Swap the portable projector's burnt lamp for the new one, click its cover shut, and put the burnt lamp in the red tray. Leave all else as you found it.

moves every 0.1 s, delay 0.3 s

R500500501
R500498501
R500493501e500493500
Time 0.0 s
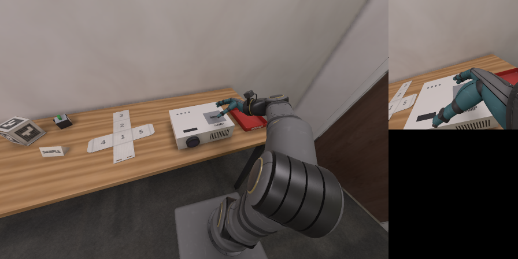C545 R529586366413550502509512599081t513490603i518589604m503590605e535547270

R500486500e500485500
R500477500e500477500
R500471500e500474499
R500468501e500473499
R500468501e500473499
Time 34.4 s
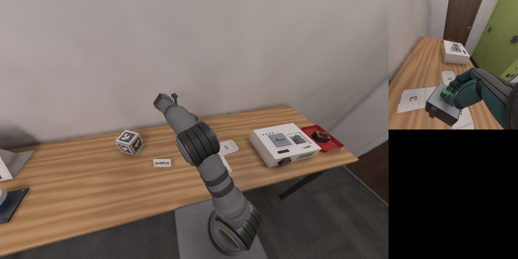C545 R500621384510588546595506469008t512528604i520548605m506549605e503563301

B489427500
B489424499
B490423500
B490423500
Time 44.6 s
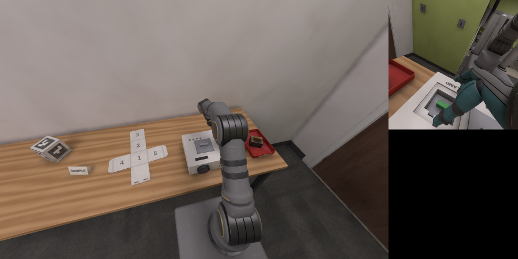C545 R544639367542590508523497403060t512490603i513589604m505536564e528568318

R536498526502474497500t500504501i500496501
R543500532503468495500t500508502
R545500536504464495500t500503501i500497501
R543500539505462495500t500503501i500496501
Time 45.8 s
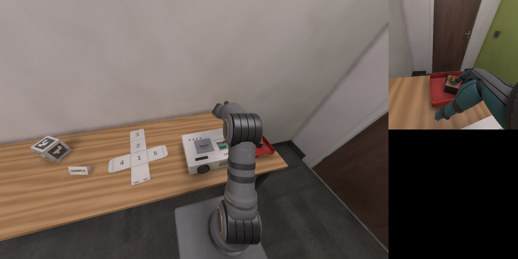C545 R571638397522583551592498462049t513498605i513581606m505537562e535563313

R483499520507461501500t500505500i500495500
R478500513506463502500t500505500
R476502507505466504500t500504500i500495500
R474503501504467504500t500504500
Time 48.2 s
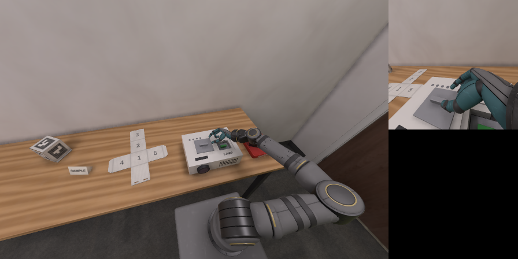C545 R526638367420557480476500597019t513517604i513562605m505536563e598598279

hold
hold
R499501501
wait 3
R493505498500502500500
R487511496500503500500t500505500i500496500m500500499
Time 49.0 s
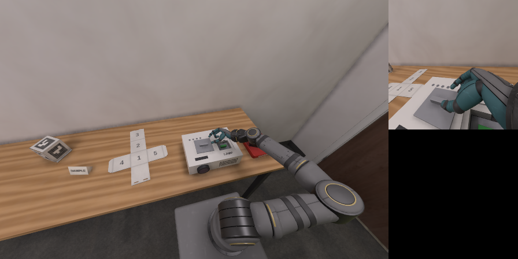C545 R526638367421557480476500597019t513517604i513562605m505536563e597598280

R481518495500503500500t500502500i500498500m500501500
R479520495500502500500t500503500i500497500m500500499
R481518496m500500501
R485513497t500504500i500495500
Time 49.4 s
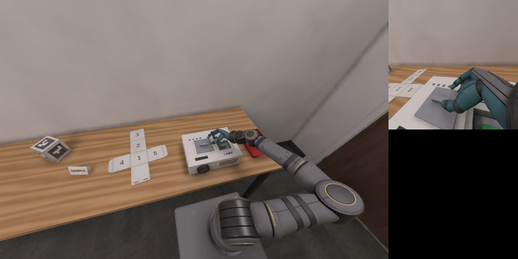C545 R524639367420557481477500597018t513518604i513561605m505536562e597598280

R491508499
Rt500504500i500495500
R498501500t500503500i500495500
Rt500503500i500495500
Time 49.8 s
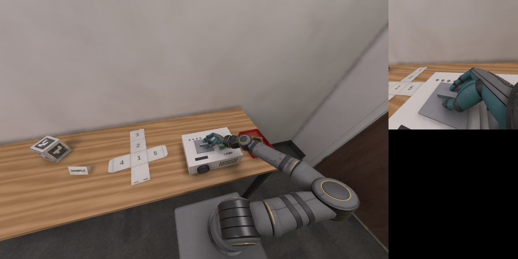C545 R518646365420557483479500598012t513522604i513557605m505536563e597599282

Rt499503500i500495500
Rt499504500i500494500
Rt500499500i500498499m500500499
Rt501504499i501495498
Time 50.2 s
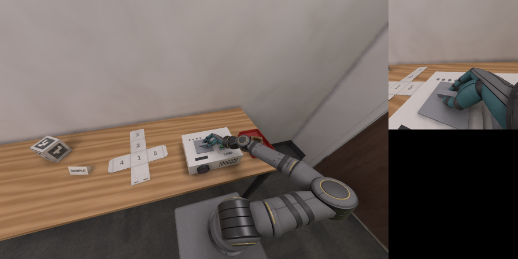C545 R517646365420557483479500598006t513525604i513551606m505536563e597599282

Rt501508497i502491496m500500497
R500498501t501512496i502490496
R501491501t501511497m500500497
R504482501m500500497
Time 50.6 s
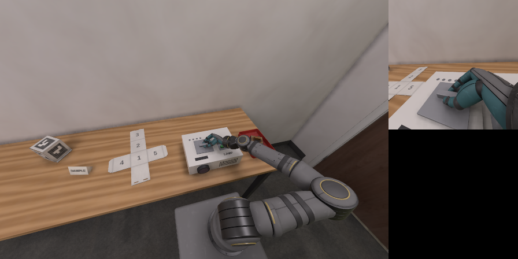C545 R517646365420557483479500598004t513526604i513549605m505537562e597599282

R518481502501500500500
R533484503502500499500m500500497
R549491505
R557496506503500498500
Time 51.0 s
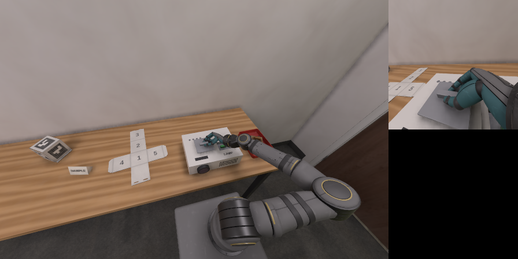C545 R517644365420557483479500598003t513527604i514548605m505537559e597598282

R558499506m500500498
R554501505503500498500
R541506504
R526511502m500501498e502513499
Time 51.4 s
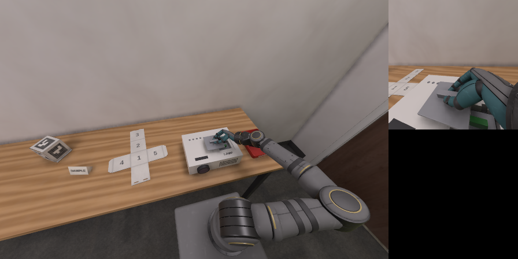C545 R533640367421559485479497598003t513527604i514549605m505537556e598599276

R512510502e502512499
R503506501e501507500
hold
hold
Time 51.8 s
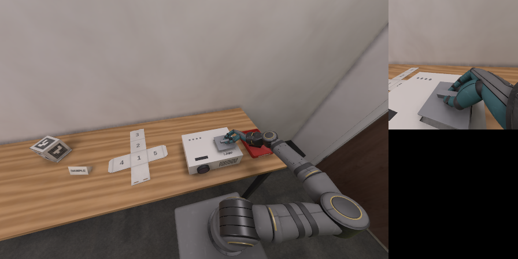C545 R546641368421560486479496598003t513527604i514549605m506537554e599603273

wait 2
R499502501499499499500
R499504502498499499500
R499506502
R499507502
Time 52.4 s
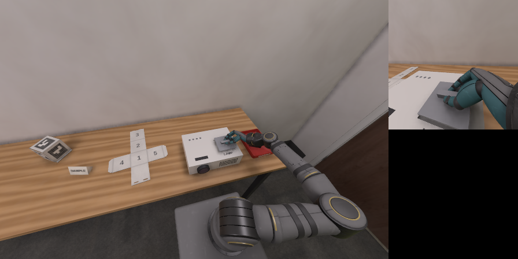C545 R547643368422560486479496598004t513527604i514549605m506538553e599605273

R498506499499500500500
R497505498t502510497i501491497
R497504497498500501500
R498504498497500501500
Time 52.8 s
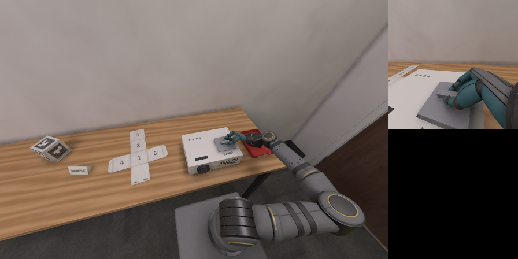C545 R547644368422561484478497598004t513527604i514549605m506538553e599605274

R500504500496500502500
R500504502496500502500
R500503502497500502500
hold
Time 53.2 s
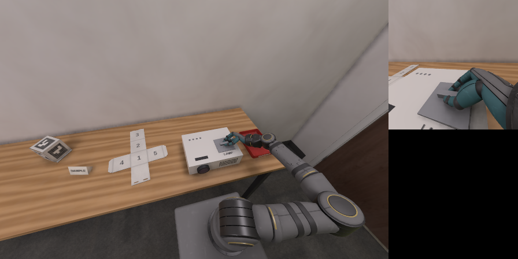C545 R546646368422560483478499598004t513527604i513549605m506538553e599605274

hold
hold
hold
R500503500
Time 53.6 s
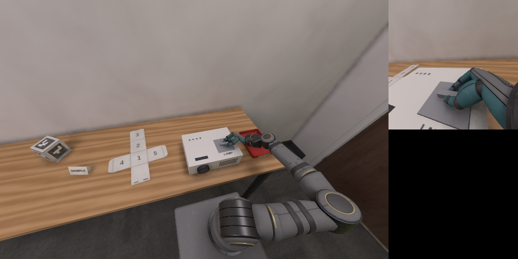C545 R546647368421558481478502598003t513527604i513549605m506538553e599605276

R500507500
R500510500
R500512500
R499512500t499509497i501489496
R499510500499499499500
R499506500
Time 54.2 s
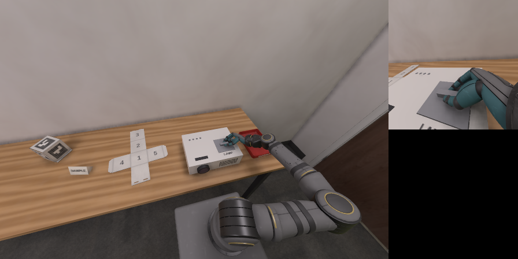C545 R546648368420557481478502598003t514527604i514549605m506538553e599606276

R499502500
R499499500
R499496500
R499496500
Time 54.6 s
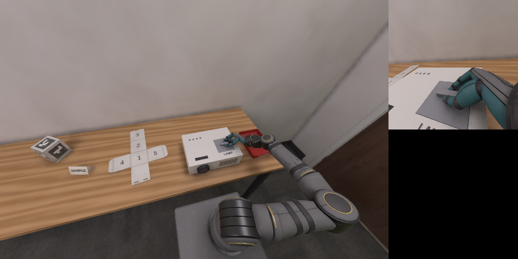C545 R547648369420557481478501598004t515527604i515548605m506538553e599607277

hold
hold
Rt503509497
hold
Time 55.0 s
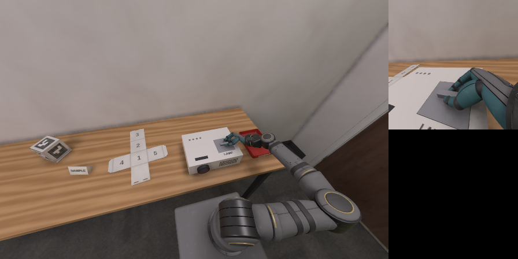C545 R546647368421558480478502597004t513527604i513549605m506538553e599605276

hold
R500500500t501505499i501495498
R500501500t499500500i500501500
R500502500t500499500
Rt500498500i500501500
Rt500498500i500502500
R500499500t499500500i500499500
R500491500t499494500i499507500m500500501
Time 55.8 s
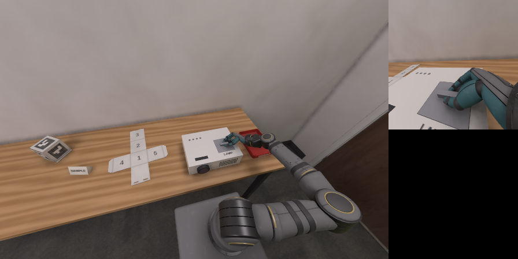C545 R546647368421557480478502597005t512526604i513550605m506538553e599605276

R500481501t499495500i499506500m500499502
R503470502t501491500i500510500m500499504
R506463502t501498500i500503500m500500504
R511459503t501494500i500506500m500500505
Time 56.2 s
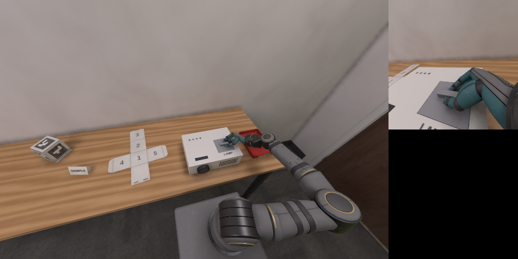C545 R546648368421558480478503597007t512525604i513551605m506538553e599605276

R514457504t500498500i500503500m500500505e497486499
R516456505t500493500i500508500
R515458504t500498500i500502500
R513463504t500494500i500506500m500500501
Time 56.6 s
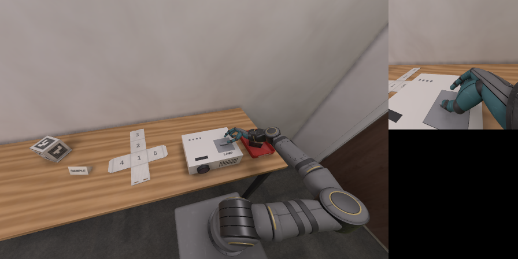C545 R548636368421558480478503597018t513518604i513560605m506537558e598599275

R510470503
R507481503
hold
hold
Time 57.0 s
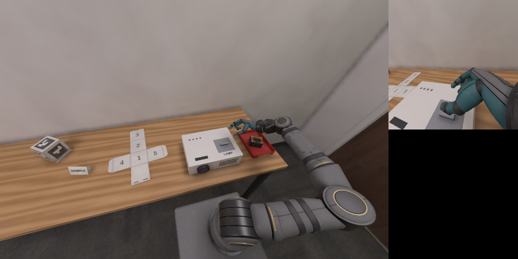C545 R553623370421558481478503597025t512513604i513565605m506537561e597595275

hold
R499500500
hold
hold
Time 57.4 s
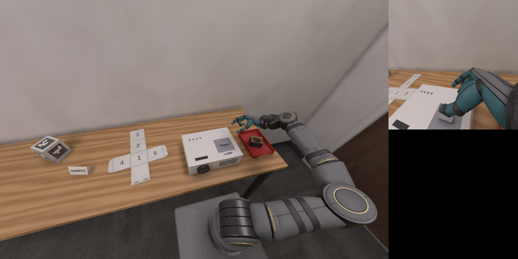C545 R555617370421558480478503597031t512509604i513569605m506537562e596593276

hold
hold
hold
hold
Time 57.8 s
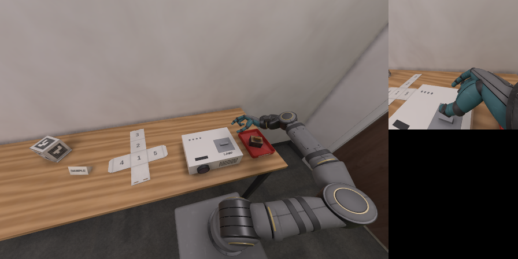C545 R555617370421558480478502597031t512509604i513569605m506537562e596593276

hold
hold
hold
hold
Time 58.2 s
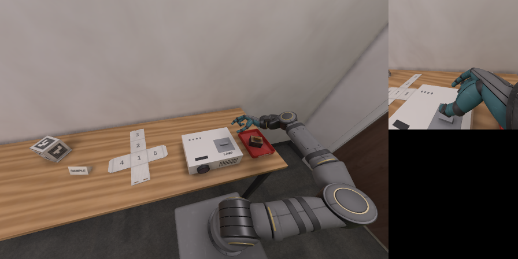C545 R555617370421558480478503597031t512509604i513569605m506537562e596593276

done
